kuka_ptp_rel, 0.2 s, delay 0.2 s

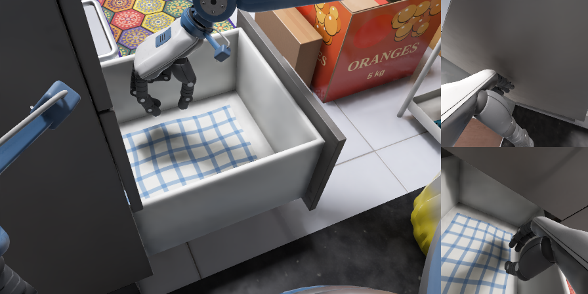R joints -8 56 -14 96 65 -42 -21, 558 -496 268, -5 -2 -100, 88 47 -5, 38, tips 22 37 177, 34 96 178, 9 96 178, -14 57 93, -30 55 84. L joints 75 27 -101 133 32 -98 106, 509 -4 528, 0 0 -100, -100 0 0, 136, tips 21 16 175, 30 -149 177, 6 -149 178, -18 -150 173, -40 -147 146. Torso joints 34. Camera 236 22 911, 21 -56 -80, -93 -37 2

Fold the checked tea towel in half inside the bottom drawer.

R: PTP_REL {A1 6.17, A2 -4.00, A3 -3.31, A4 -6.47, A5 3.72, A6 -2.71, A7 -10.67}
